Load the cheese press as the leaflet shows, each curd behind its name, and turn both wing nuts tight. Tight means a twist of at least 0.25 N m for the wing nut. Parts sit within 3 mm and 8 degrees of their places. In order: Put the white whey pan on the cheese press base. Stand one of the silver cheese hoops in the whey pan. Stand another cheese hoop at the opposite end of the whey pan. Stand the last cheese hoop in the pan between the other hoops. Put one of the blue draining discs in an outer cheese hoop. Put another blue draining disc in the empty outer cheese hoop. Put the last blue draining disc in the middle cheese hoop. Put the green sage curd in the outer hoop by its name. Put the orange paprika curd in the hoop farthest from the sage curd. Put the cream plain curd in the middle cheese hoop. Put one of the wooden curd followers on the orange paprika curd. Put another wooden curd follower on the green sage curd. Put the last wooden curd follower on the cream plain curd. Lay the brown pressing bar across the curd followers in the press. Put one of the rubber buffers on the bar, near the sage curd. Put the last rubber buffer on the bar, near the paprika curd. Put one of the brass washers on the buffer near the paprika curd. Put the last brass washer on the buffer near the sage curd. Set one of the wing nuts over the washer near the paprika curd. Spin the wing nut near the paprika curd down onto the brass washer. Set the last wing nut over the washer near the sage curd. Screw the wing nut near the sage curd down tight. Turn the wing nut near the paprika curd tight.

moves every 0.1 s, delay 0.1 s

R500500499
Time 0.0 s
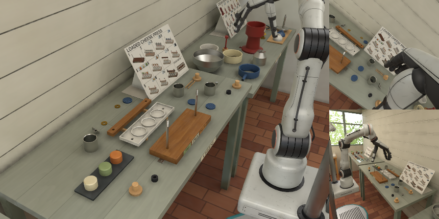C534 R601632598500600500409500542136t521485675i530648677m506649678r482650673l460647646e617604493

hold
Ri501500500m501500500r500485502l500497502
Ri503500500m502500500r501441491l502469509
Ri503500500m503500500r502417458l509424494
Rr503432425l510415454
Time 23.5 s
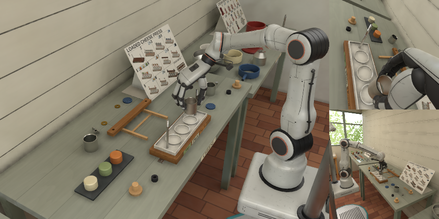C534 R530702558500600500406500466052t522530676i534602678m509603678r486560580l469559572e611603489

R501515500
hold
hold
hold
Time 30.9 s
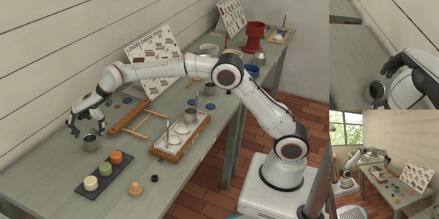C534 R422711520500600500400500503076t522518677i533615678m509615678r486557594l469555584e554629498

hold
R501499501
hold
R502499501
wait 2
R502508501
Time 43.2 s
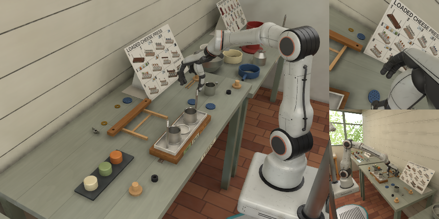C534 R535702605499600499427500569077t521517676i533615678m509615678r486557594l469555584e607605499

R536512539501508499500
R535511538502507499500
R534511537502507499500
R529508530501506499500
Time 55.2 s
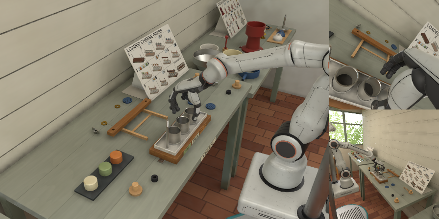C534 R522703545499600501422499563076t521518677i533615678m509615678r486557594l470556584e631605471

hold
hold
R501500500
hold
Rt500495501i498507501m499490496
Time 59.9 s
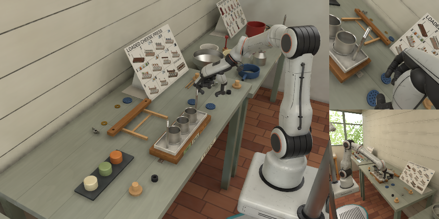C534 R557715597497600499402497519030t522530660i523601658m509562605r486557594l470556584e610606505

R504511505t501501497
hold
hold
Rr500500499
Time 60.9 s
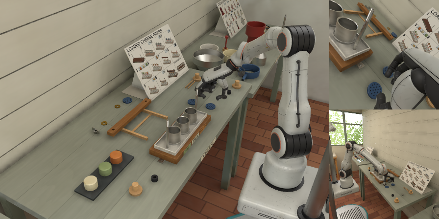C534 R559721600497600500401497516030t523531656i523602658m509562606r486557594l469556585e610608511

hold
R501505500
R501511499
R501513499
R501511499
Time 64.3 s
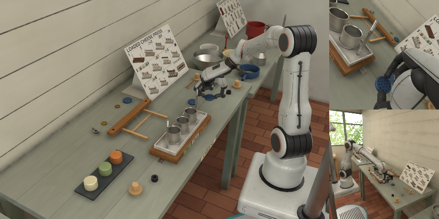C534 R556715596498600501401498510024t524535655i524598656m509563591r486560582l469559574e610607507

R487448482499493500500
R487450482499492500500
R485450479498492500500
R482455475498492500500r499501499l500501499
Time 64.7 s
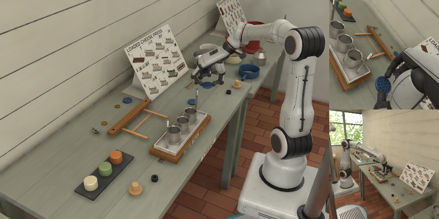C534 R550693588497600501400497499025t524535655i524598656m509564589r486561580l469559573e611604497

R477465468499490500500
R473475462499488500500
R470489457498487500500
R470503457498487500500
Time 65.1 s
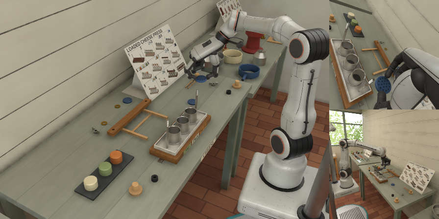C534 R540680574498600501401498484025t524535655i524598656m509564589r485561579l468560572e612603489

R474521462499488500500
R480535471499490501500
R489545484498493501500
R496549493499495501500
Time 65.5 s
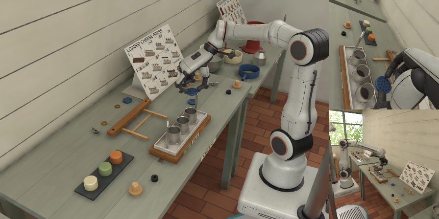C534 R530690559499600500405499469025t524535655i524598656m509564589r485561579l468560572e612603488

R500542498
R501531499500498501500
R501516500500499501500
hold
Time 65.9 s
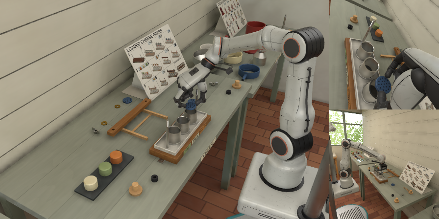C534 R529705559498600499406498465025t524535655i524598656m509564589r485561579l468560572e609604493

hold
R501500499
hold
R501502500499500501500
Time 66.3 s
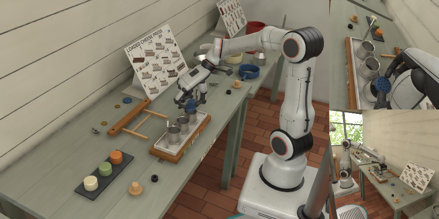C534 R529707559498600499407498465025t524535655i524598656m509564589r485561579l468560572e608604493

R501503500498500502500
R502504500497500503500
R502504500497500503500
R502504500497500503500
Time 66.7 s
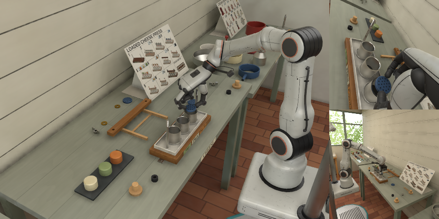C534 R530708559495600497407494465025t524535655i524598656m509564589r485561579l468560572e608604495

R501504500498500503500
R501504500498500502500
R501504500
R501505500
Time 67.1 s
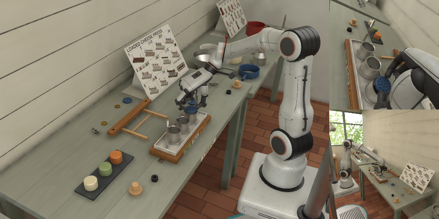C534 R530710558491599492407489465025t524535655i524598656m509564589r485561579l468560572e607605497

R501504499
R500499499
hold
hold
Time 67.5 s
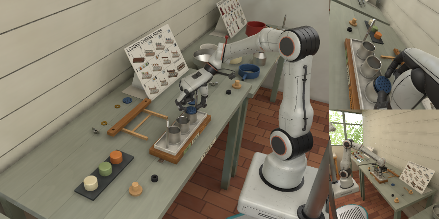C534 R530710559491599492407489465024t523536654i524599656m509564589r485561579l468560572e607605498

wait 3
Rt500503499i500496499
Rt500501500i500499500
Rt500499500i500501500
Rt500498500i500502500
R501500500t500497500i500502500
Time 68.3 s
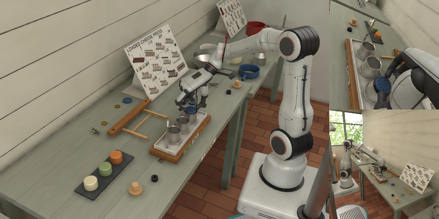C534 R530711558491599492407489465025t523535654i523599657m509564589r485561579l468560572e607605498

Rt499497501i499503502
Ri500502501
Rt500497502i500501501
hold
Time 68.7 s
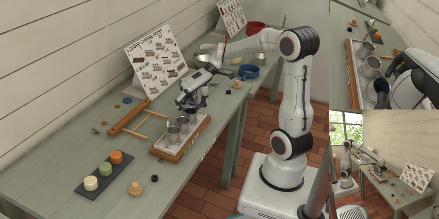C534 R530710559491599492407489465029t523533654i523602658m509564589r485561579l468560572e607605498

hold
R501497499t500498501
R501486499500501500500
R500471500500502500500t500498501m500499502r500499501l500499501
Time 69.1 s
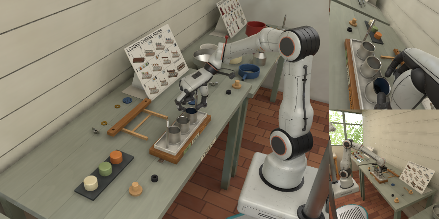C534 R530710558491599493407489465031t523531656i523603658m509564589r485561579l468560572e607605497

R500457501500504500500t500500501m500499507r501496504l501497504
R501451504500506500500m500499508r500497509l502496506
R502455514501510499500m500500509r500500507l501499506
R503466527501513498500m500500508r500499505l501499504
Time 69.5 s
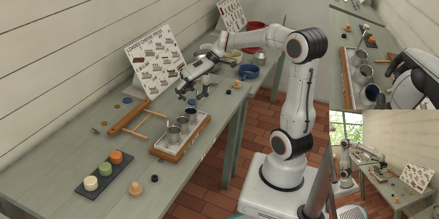C534 R530694559491599494405489471031t523531657i523603658m509563596r486558584l469556576e611603490

R505481540500516498500m500499507r500500503
R506494549501518498500r500500503l500500502
R507507551501519498500r500500503l500500502
R506515548502519498500r500500503l501500502
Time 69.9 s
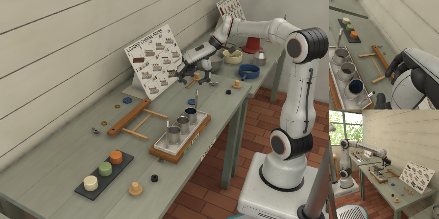C534 R532684575493600496401493493030t523531657i523603658m509562605r486558590l469556580e611604492

R506527543502517498500l501500502
R505536538502515499500r500499502l501500502
R504544532502513499500l500500502
R504547528503513498500
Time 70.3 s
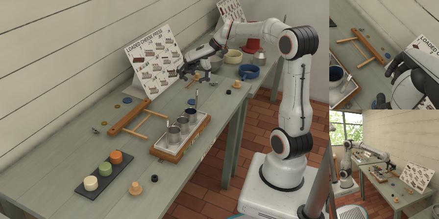C534 R535694594495600497402496518030t523531657i523603658m509562605r486558593l470556583e607605502

R504548525503512498500
R504545523502511499500
R503537518502509499500
R502527513502507500500
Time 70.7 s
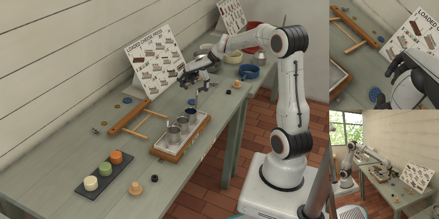C534 R536714606497600498406498535030t523531657i523603658m509562605r486557594l469556584e604609512

R501514506502504500500
hold
hold
hold
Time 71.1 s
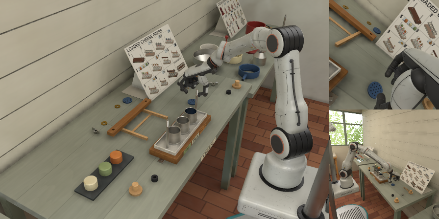C534 R537721610498600500409498541030t523531657i523603658m509562605r486557594l469556584e603610515

R500510498
R500519498
R501524499
R501521500
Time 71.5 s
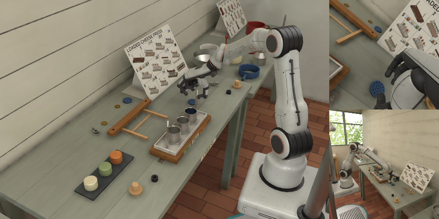C534 R537726610498600500409498541030t523531657i523603658m509562605r486557594l469556584e602611517

R501516499
R500510499501500500500
R500504499
hold
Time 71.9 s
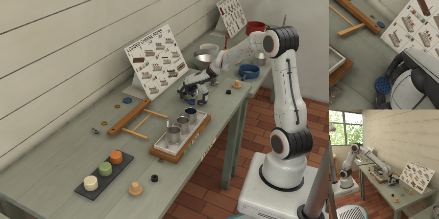C534 R537733610498600500409498541030t523531657i523603658m509562605r486557594l469556584e601612520

hold
Rt501505498i501495498
hold
hold
Rt499499501i499501500
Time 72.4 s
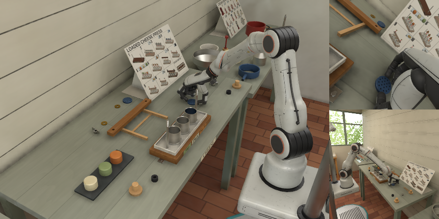C534 R537733610498600501409498541026t523533655i524600657m509562605r486557594l469556584e601613520

Rt500502501i500498500m500500497r500501497l501500497
Rt500503500m500500495r500500496l501501496
Rt501505498i501494498r500500496
Rt501506498i501494498m500500495r500500496l501501496
Rm500500496r500500496
